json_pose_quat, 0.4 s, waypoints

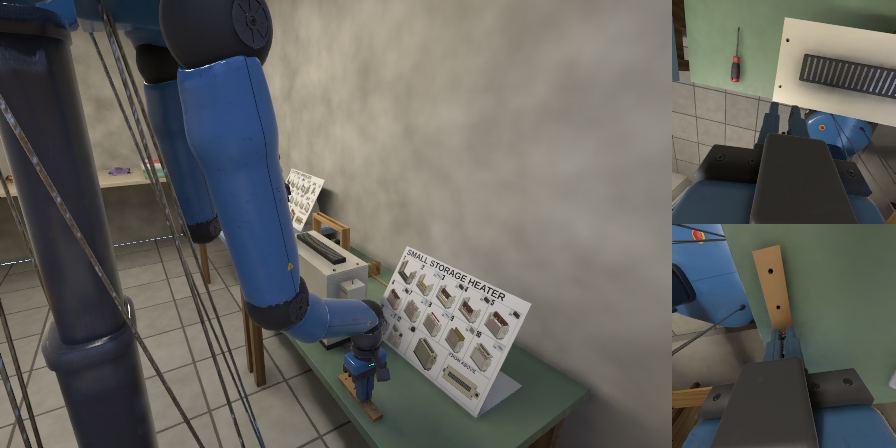R 386 -91 29, 0 0 -100, 100 1 0, 8. L 407 439 338, 24 17 -96, 0 -99 -17, 17. Base. Camera -31 -646 708, 49 81 -32, 86 -51 0
{"right": {"position": [0.386, -0.091, 0.029], "rotation": [0.001, -0.705, -0.709, 0.000], "gripper": 0.008}, "left": {"position": [0.407, 0.439, 0.338], "rotation": [0.085, -0.989, 0.010, -0.122], "gripper": 0.017}, "base": [0.000, 0.000, 0.000]}

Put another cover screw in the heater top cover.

{"right": {"position": [0.387, -0.091, 0.044], "rotation": [0.001, -0.705, -0.709, -0.001], "gripper": 0.000}, "left": {"position": [0.406, 0.439, 0.337]}}
